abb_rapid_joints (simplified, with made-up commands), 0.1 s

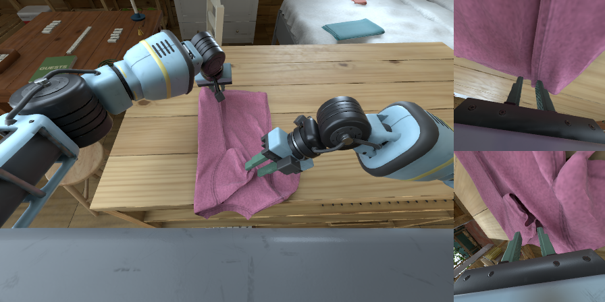R joints 88 48 -68 129 -97 66 82, 386 -73 873, -2 59 -81, -15 -80 -58, 33. L joints 110 7 -87 56 60 -64 57, 725 34 854, 50 -8 -87, -1 100 -9, 27. Torso joints 378. Base. Head 0 58. Camera 194 0 1265, 53 0 -85, 0 -100 0
T_ROB_R: MoveAbsJ [88.2,48.2,-68.3,128.7,-96.6,66.3,81.8], v10, fine, tool0;
T_ROB_R: g_MoveTo 32.6;
T_ROB_L: MoveAbsJ [110.1,7.0,-87.2,56.4,60.3,-64.3,56.8], v10, fine, tool0;
T_ROB_L: g_MoveTo 26.5;
Set_torso [378.1];
Set_base [0.0,0.0,0.0];
Set_head [0.0,58.0];

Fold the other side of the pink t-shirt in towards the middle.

T_ROB_R: MoveAbsJ [89.9,52.7,-65.6,129.9,-93.3,67.8,78.5], v200, fine, tool0;
T_ROB_R: g_MoveTo 36.6;
T_ROB_L: MoveAbsJ [111.1,7.0,-86.2,56.6,61.6,-65.7,55.1], v100, fine, tool0;
T_ROB_L: g_MoveTo 30.5;
Set_base [0.0,-0.2,0.0];
